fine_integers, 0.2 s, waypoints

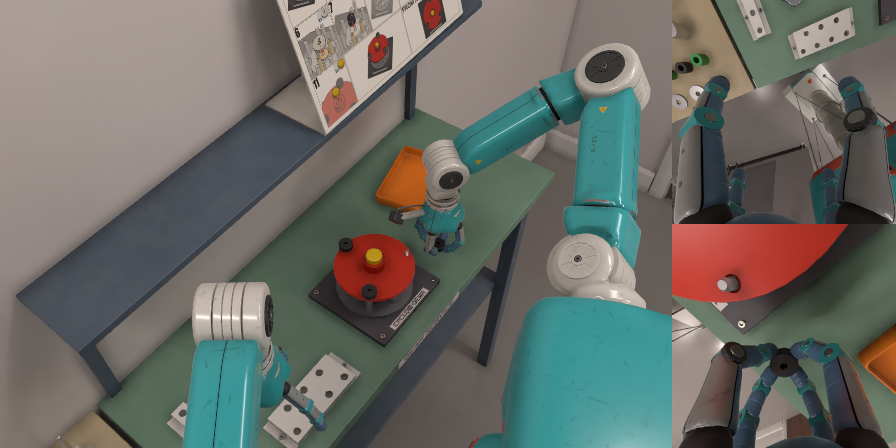R 274 -497 55, -1 0 -100, -28 -96 0, 21, tips 0 -18 122, 18 0 122, 0 17 122, -17 0 123. L 419 17 322, 0 0 -100, 0 -100 0, 126, tips 0 73 123, 73 0 123, 0 -73 123, -73 0 123. Camera 197 328 1100, 21 -61 -77, -96 -27 -5
27424,-49749,5520,-31074,4471,180,2135,0,-1805,12238,1821,0,12249,0,1670,12216,-1651,0,12257,41853,1697,32249,31412,-2,-26,12610,0,7273,12312,7279,0,12309,0,-7278,12309,-7280,0,12308

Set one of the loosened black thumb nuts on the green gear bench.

26993,-50156,3457,-29445,10910,121,641,0,-422,11516,-379,-100,10949,200,-323,11027,349,-100,11157,41867,1703,32245,31413,-6,-28,12610,0,7273,12311,7279,0,12308,0,-7278,12309,-7280,0,12308
